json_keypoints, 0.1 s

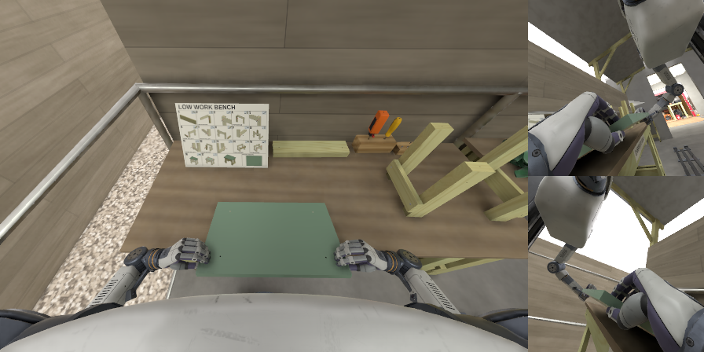R 247 -239 85, -9 93 -34, 26 35 90, 14, tips 15 31 124, 20 60 125, 3 61 125, -13 59 122, -27 57 109. L 251 187 84, -12 -93 -35, -25 37 -90, 14, tips 14 -32 123, 16 -61 124, 3 -62 125, -12 -60 121, -27 -59 109. Base. Head 0 52. Camera 124 0 687, 62 0 -79, 0 -100 0
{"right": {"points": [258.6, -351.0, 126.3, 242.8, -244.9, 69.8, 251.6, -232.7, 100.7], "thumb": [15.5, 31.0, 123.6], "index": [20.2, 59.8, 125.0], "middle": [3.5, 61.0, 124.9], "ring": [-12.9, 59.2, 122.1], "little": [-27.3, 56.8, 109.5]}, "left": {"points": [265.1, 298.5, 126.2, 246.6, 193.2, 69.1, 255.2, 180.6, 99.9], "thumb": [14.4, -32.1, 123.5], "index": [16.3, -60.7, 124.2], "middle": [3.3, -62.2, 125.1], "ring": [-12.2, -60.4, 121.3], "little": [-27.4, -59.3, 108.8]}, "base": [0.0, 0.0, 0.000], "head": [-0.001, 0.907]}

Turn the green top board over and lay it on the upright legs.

{"right": {"points": [282.4, -352.3, 164.9, 259.8, -244.6, 116.1, 268.0, -237.2, 132.8], "thumb": [22.4, 77.0, 96.1], "index": [19.8, 33.8, 112.3], "middle": [4.7, 47.5, 118.7], "ring": [-12.1, 50.9, 119.0], "little": [-27.4, 56.7, 109.5]}, "left": {"points": [289.9, 298.7, 162.9, 265.1, 191.3, 114.4, 273.2, 183.8, 131.1], "thumb": [21.3, -76.0, 98.1], "index": [20.1, -37.1, 114.2], "middle": [4.5, -47.2, 118.6], "ring": [-11.5, -53.4, 118.8], "little": [-27.5, -59.2, 108.9]}, "base": [0.0, -0.1, 0.000], "head": [-0.003, 0.907]}
